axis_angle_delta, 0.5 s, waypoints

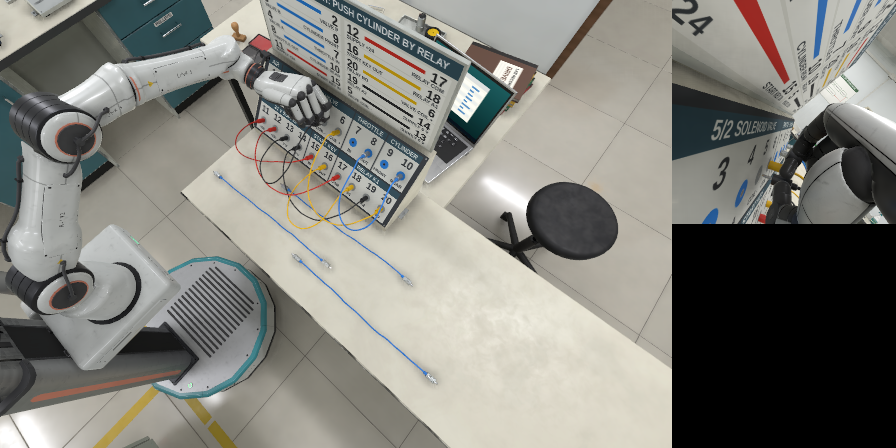R 779 -155 181, -2 -58 -82, 36 -77 54, 0, tips 26 53 154, 26 79 157, 9 64 89, -14 61 79, -31 60 72. Base. Camera 399 -587 892, 24 26 -93, 65 -76 -5

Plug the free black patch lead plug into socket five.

position: 0.3 0.0 -0.3; thumb: 0.1 1.1 -0.5; index: 0.2 -1.1 -0.6; middle: 0.0 0.0 0.0; ring: 0.0 0.0 0.0; little: 0.1 0.0 0.0
base: 0.0 0.0 0.0
